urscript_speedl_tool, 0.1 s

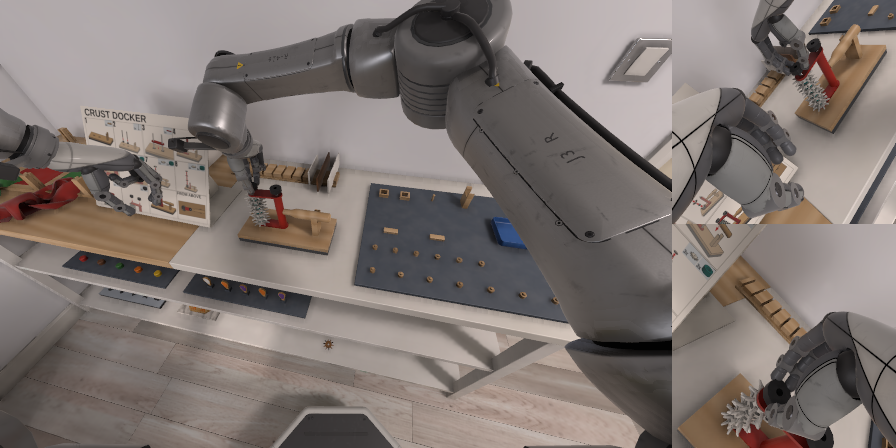R -213 365 494, 0 100 0, -7 0 100, 22, tips 15 31 134, 26 70 135, 7 69 136, -11 46 60. L -402 328 376, 0 100 0, -63 0 -78, 30, tips 15 -28 135, 26 -74 136, 7 -74 135, -11 -44 71. Base. Head 0 46. Camera 531, 0 72 70, 100 0 0

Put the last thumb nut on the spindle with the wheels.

speedl(in_tool([-0.003, -0.005, -0.001, 0.03, -0.02, 1.03]), a=5) # right
rq_move(237) # right
set_thumb([0.000, 0.000, 0.000]) # right
set_index([0.000, 0.000, 0.000]) # right
set_middle([0.000, 0.000, 0.000]) # right
set_ring([0.000, 0.000, 0.000]) # right
speedl(in_tool([0.000, 0.000, 0.000, 0.00, 0.00, 0.00]), a=5) # left
rq_move(182) # left
set_thumb([0.000, 0.000, 0.000]) # left
set_index([0.000, 0.000, 0.000]) # left
set_middle([0.000, 0.000, 0.000]) # left
set_ring([0.000, 0.000, 0.000]) # left
set_base([0.000, 0.000, 0.00])
set_head([0.00, 0.00])
